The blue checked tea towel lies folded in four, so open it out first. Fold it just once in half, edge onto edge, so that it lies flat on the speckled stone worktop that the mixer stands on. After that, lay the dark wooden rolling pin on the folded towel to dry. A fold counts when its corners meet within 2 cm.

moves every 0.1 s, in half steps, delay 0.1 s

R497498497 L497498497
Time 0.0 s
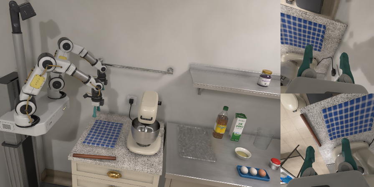C526 R445692555500600500513500599072e382601527 L440692639500600500512500599072e382596609

R497504497 L497502497
R498516499e500518500 L498516499e500518500
R498532499e500536500 L498532499e500536500
R498548499e500548500 L498548499e500548500
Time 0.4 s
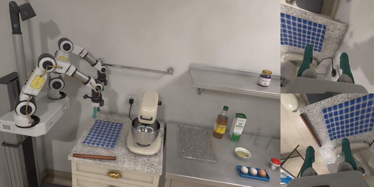C526 R445694555500600500513500599072e383602527 L440694639500600500512500599072e382597609

R497556497e504550501 L497556497e506548502
R497554497e504548501 L497552497e504548501
R499546497e500546500 L497546497e500546500
R498544499e500546500 L498542499e500546500
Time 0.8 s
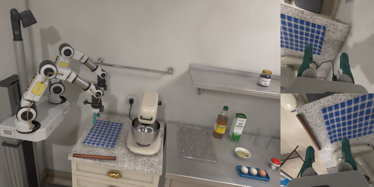C526 R446704554500600500513500599072e383612527 L440705639500600500512500599072e383606609

R496542499e500546500 L496542499e500546500
R496540499e498546499 L498540499e498546499
R499530497e494542498 L499530497e492544497
hold
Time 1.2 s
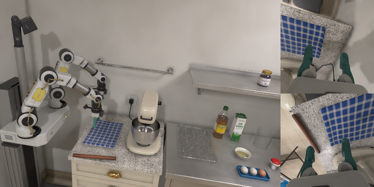C526 R445713555500600500513500599072e383620527 L440713639500600500512500599072e383615609

L497502497
R496498499
hold
hold
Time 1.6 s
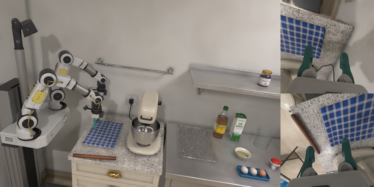C526 R445714555500600500513500599072e382624527 L439714639500600500512500599072e382618609

hold
R504502512501492496500 L504498499499502496500
R512506527505484493494 L510500501499502491496
R522512548506476489500 L518500502498504487500
R528514560506470487490 L525502502497504484493
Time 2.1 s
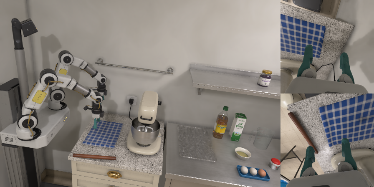C526 R447715557502600501508499600072e383624527 L441715639502600499513501599072e382618609

R530518565507466486500 L527500503498506482500
R532518568509464486488 L525500502498506480497
R530518567509464486500 L520498503498506480500
R530518567510464484496 L517498500496506480497
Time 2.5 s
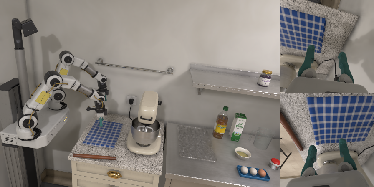C526 R453718569509599506487495599058e388628531 L446715640513599497516501599062e382619610

R530518567510466484500 L513498500496506482500
R530520567510466484496 L511498499498504482500
R530522567508464484500 L506498500499504485500
R530522565508464484496 L503498499500502487500
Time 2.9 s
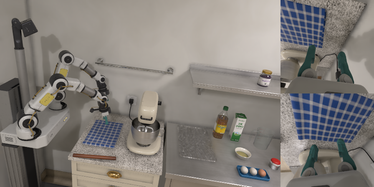C526 R459722583516598515463492593050e394634536 L449715641525597494520500598059e382618610

R532522568510464484500
R532524566510466484496 L499498497499500497500
R530526565510466484500
R530526567510464484496
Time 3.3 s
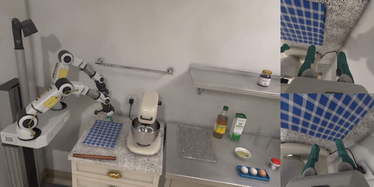C526 R466727596521595524442493581042e400642540 L450715641530595494521499598059e381618610

R530526567510464484500
R530528567510464484496
R529530569510466484500
R528528565509466486500
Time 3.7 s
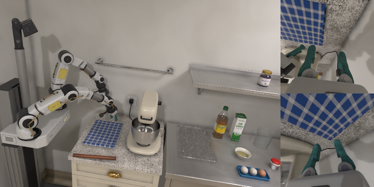C526 R472733609522591534424495564034e407654544 L450715641530595494521500598059e381618610

R523524555506470487500
R518518540506478489500
R509510522505488493500
R501502509503496497497
